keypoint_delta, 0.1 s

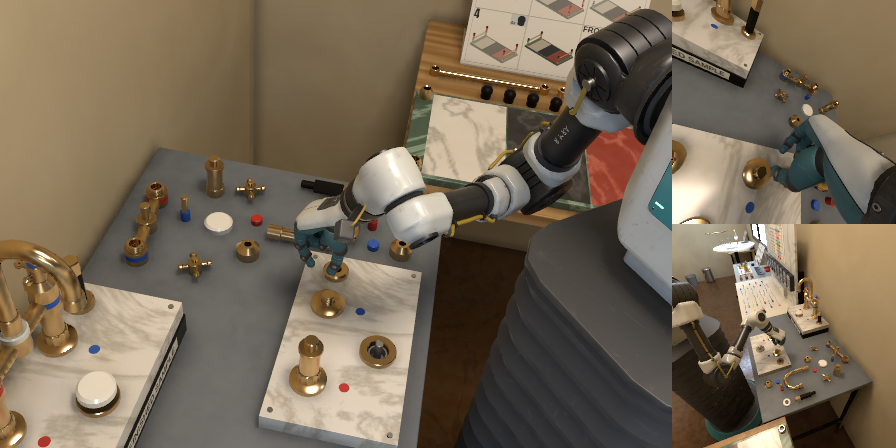R 44 822 778, 8 100 -5, -87 9 48, 10, tips 15 28 125, 15 64 126, 6 43 68, -10 42 59, -22 40 55. Base. Camera 938, 6 69 73, 100 -8 0

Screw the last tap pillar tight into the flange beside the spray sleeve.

R500484501500499499500499499t500500500i499500500m500501504r500499504l501500502 B500500500
